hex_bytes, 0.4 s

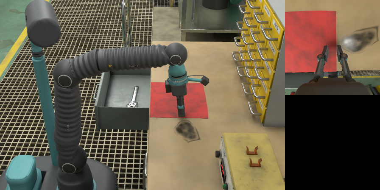R 139 849 1124, 13 99 0, -4 0 -100, 25. Camera 1044, 0 57 82, 100 0 0

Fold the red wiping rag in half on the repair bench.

7F780986D7F182681ABDE
